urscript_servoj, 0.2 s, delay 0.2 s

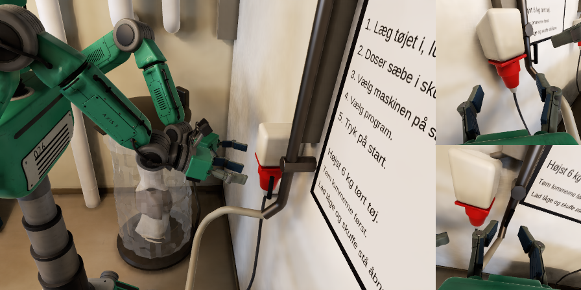R joints 152 -11 10 113 16 35 -12, 652 -169 1268, 95 5 -30, 8 -99 10, 40. L joints 129 -6 27 101 -9 57 -12, 660 -18 1216, 86 -50 -3, -50 -86 0, 92. Torso joints 430. Camera 569 -758 1718, 3 85 -53, 100 -1 5
servoj([2.6598, -0.1871, 0.1774, 1.9786, 0.2812, 0.6134, -0.2052]) # right
rq_move(166) # right
servoj([2.2590, -0.0977, 0.4680, 1.7714, -0.1630, 0.9889, -0.2151]) # left
rq_move(53) # left
set_torso([0.430])

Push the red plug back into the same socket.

halt
